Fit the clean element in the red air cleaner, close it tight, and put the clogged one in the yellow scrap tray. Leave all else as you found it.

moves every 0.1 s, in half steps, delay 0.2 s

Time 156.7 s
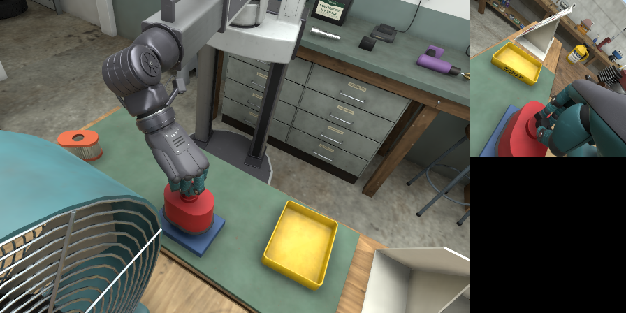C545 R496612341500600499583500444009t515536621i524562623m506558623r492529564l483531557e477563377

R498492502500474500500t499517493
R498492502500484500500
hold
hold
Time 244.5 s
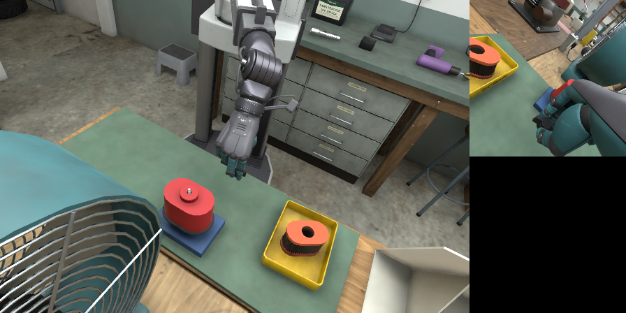C545 R522621364500600500469500405010t515534622i523560622m506559623r492528565l483531557e526570417

R486442488500470500500
R480454483500466500500t501513495i500495499m500493497r500501498
R475464480500466500500t501515494i499494498m500492496
R473474478500464498500t501517493i499493498m500491496
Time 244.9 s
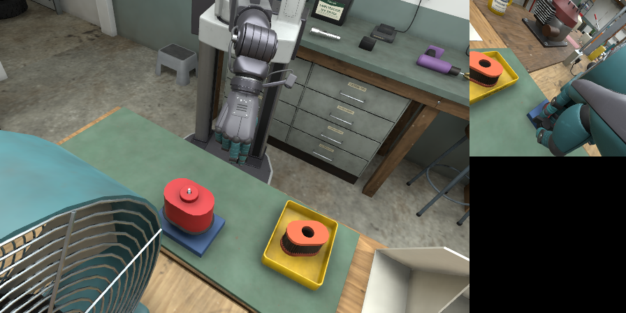C545 R521610363500600500485500401010t515534622i523560622m506559623r492529564l483531556e522562416

R473482478500464498500t501516494
R473488478500464500500
R471492477500464500500
R471496477500464498500
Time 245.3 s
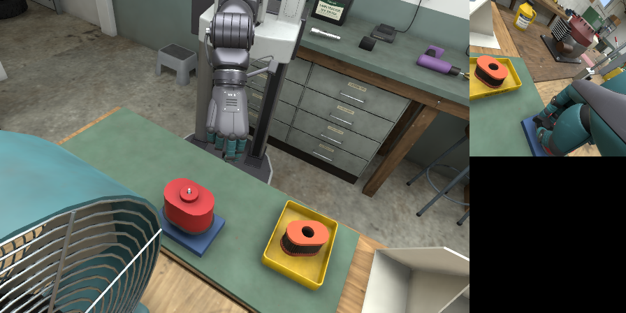C545 R515604358500600500514500401009t515535622i523560622m506559623r492529564l483531556e509556409

R471498475500464498500
R473500476500464500500
R471500475500464500500
R471500477500466500500
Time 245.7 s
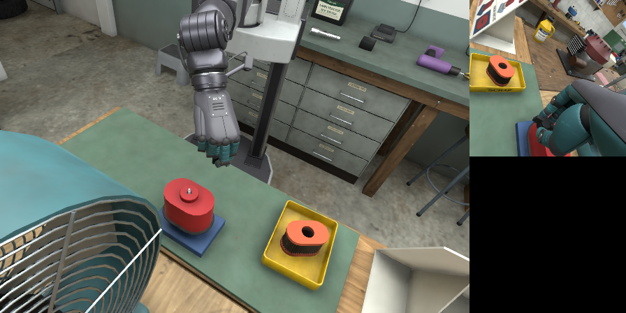C545 R509604353500600500540500408009t515535622i523560622m506559623r492529564l483531556e499556401

R471498477500466498500
R471500475500464498500
R471500475500464500500
R471500475500464500500
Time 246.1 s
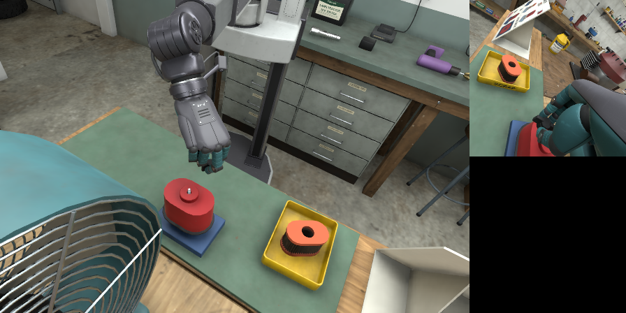C545 R504604348500600500562500422009t515535622i523560622m506559623r492529564l483531556e489556392

R471500475500464500500
R473504476500464498500
R477510480500466500500
R482518487500468500500
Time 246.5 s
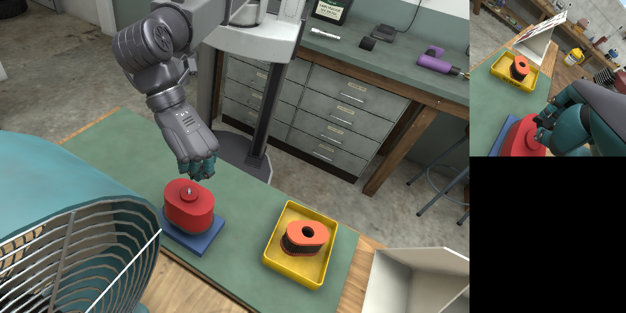C545 R499604344500600500579500438009t515535622i523560622m506559623r492529564l483531556e482556383

R489522494500472500500
R496522497500478500500
R498516500500484500500t500513496i499494499m500492497
R498510500502490500500t500510497i499495499m500494497
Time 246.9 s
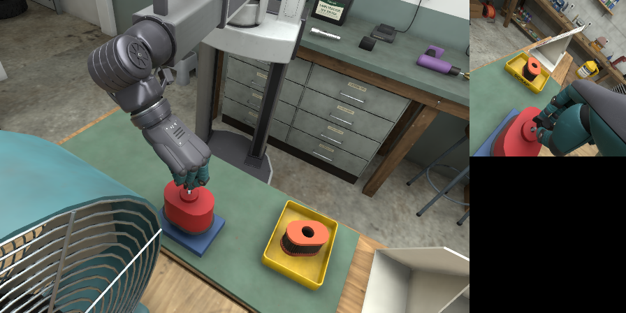C545 R496608341500600500591500458009t515535622i523560622m506559623r492529564l483531556e476559374

hold
R500500500m499493497
Ri499497499
hold
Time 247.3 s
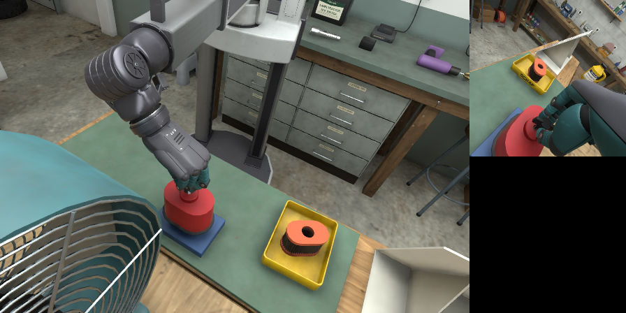C545 R496609341500600501593500463010t514534622i523560622m506559622r492529564l483531556e476560372

hold
R498502500498500502500
R500504500497500504500
R500504500499500504500
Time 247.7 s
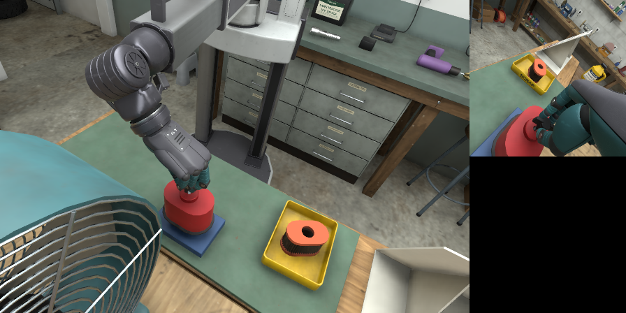C545 R496609341500600500593500462010t514534622i523560622m506559623r492529564l483531556e476560372

R500506500499500504500
R500506500499500504500
R498506500
R498506500
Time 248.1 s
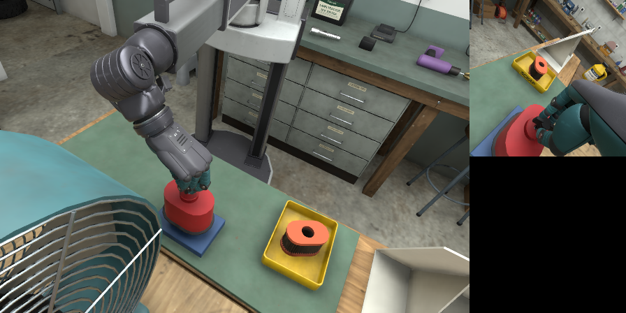C545 R496611341496600499593503462010t514534622i523560622m506559623r492529564l483531556e478561373

R498506502
R500504502
R498504500
R498504500
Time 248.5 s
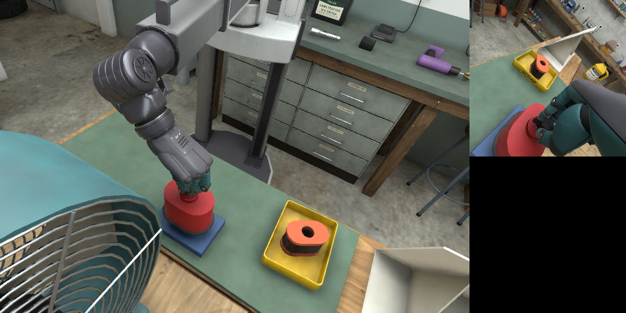C545 R496612341496600499593503462010t514534622i523560622m506559623r492529564l483531556e478562373

R498504500
R498504500
R498504500
R500502500
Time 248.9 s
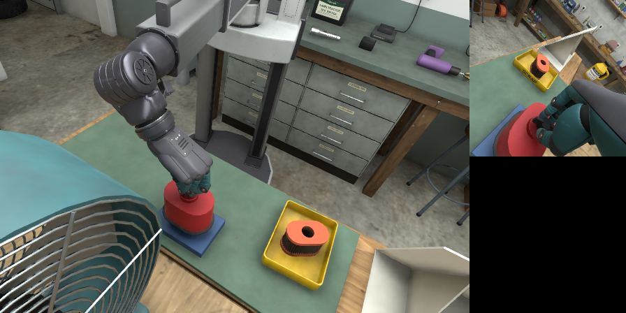C545 R496613341496600499593503462010t514534622i523560622m506559623r492529564l483531556e478563373

hold
R498502500t502513495i500495499m500493497
Rt502515494m500492496
R498502500500502500500t502517493i499494498m500491496
R498502500500508500500
R500502500500516500500
R500502502500526500500
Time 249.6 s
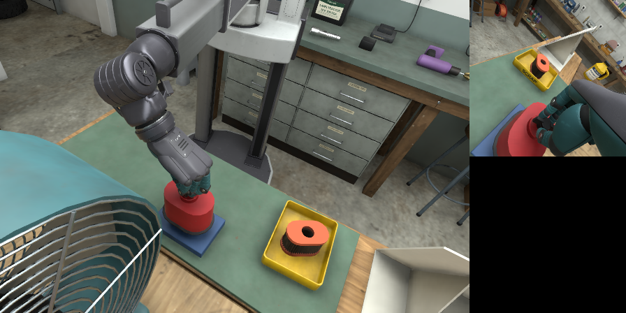C545 R496613341496600499592503461009t515535622i523559622m506559622r492529564l483531556e478563373

R498502502500536500500
R498502500500540500500
R498502500500540500500
R498502500500540500500
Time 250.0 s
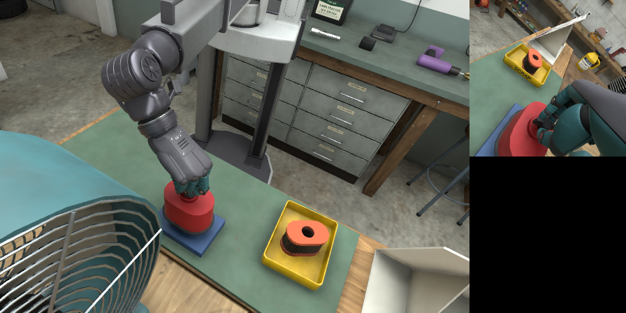C545 R496613341496600500582503443009t514535622i523559622m506559623r492529564l483531556e480563379

R498502500500540500500
R498502500500540500500t504516494
R500502500500540500500
R500502500500540500500
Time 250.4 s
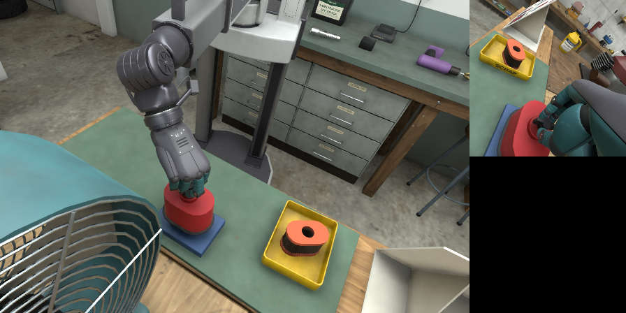C545 R496613341496600501563503422009t514535622i523559622m506559623r492529564l483531556e484563385

R500502500500540500500
R498502500500540500500
R498500500500540500500
R500500500500540500500
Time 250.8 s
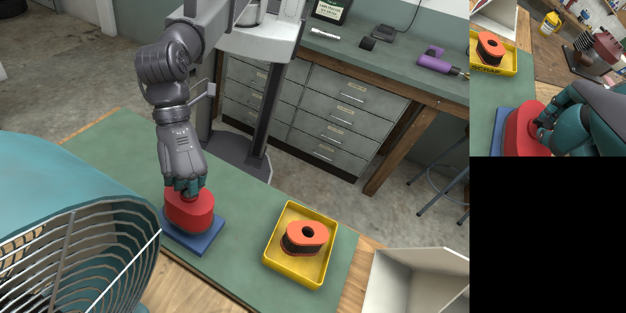C545 R496613341497600502539503408009t514535622i523559622m506559623r492529564l483531556e490563389

R500502500500540500500
R498502500500538500500
R498502500500538500500
R498502500500540500500
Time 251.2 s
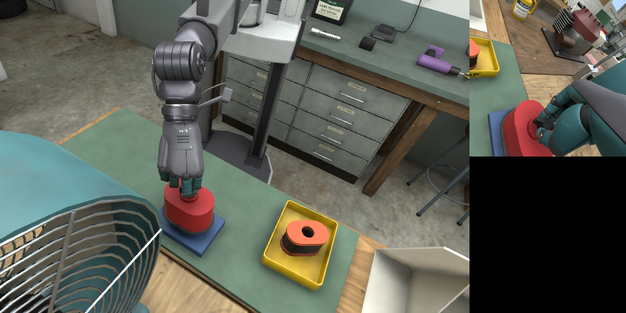C545 R496613341498600503511503401009t514535622i523559622m506559623r492529564l483531556e496563392

R498502500502540500500
R498502500502540502500
R498502500500540502500
R498502500500540500500
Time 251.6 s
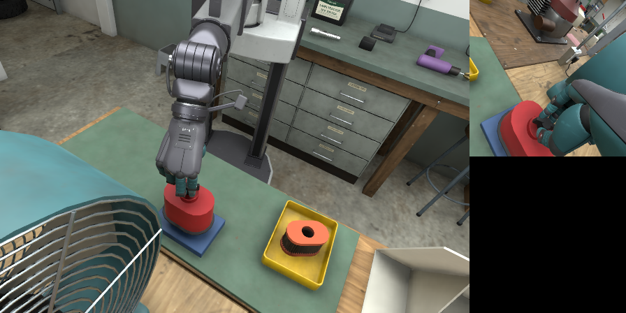C545 R496613341499600504483504402009t515535622i523559622m506559623r492529564l483531556e502563392

R498502500500538500500
R498502500500538500500
R498502500502540500500
R498502500502540500500
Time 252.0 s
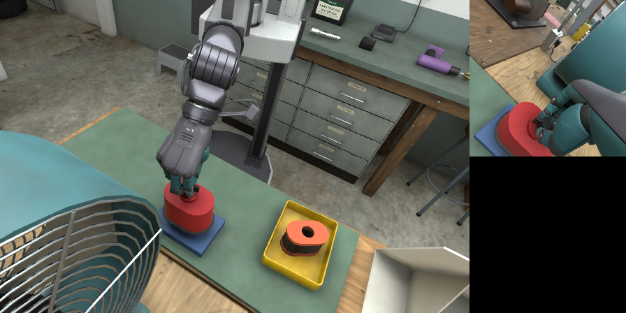C545 R496613341500600503456503410009t515535622i523559622m506559623r492529564l483531556e508563391

R498502500500540500500
R498502500500538500500
R498502500502538500500
R498502500502540500500
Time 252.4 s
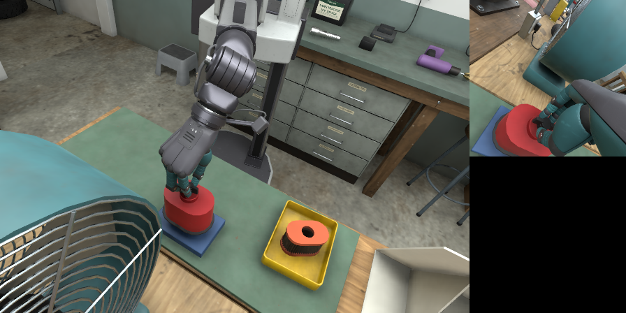C545 R497613342501600503432503427009t515535622i523559622m506559623r492529564l483531556e514563387

R498502500502540500500
R498502500500540500500
R498502500500538500500
R498502500502538500500
